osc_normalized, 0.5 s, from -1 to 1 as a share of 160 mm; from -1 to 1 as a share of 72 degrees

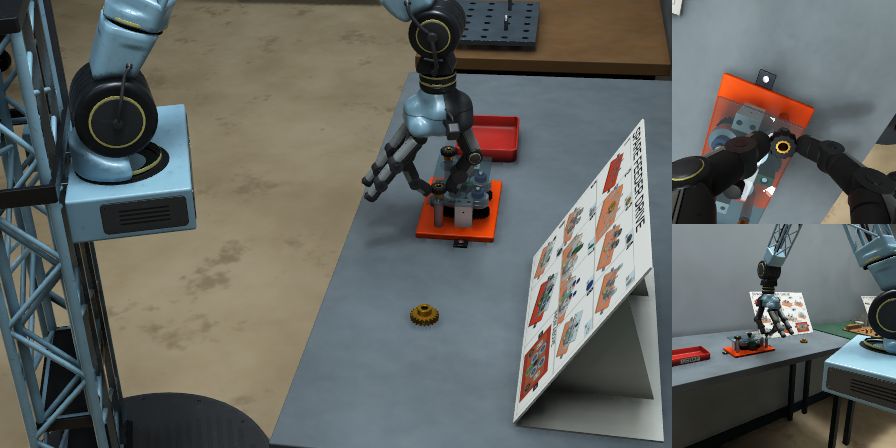R 589 -107 97, 1 0 -100, -100 3 -1, 23, tips 0 -25 175, 30 119 161, 0 21 177, -30 115 165. Camera 208 -1664 949, 11 86 -50, 99 -15 -5

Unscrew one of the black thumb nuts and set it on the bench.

[0.002, -0.008, 0.005, -0.006, 0.001, 0.688, 0.90, 0.000, 0.013, -0.007, 0.000, -0.076, 0.049, 0.000, -0.006, -0.001, 0.000, -0.066, 0.039]
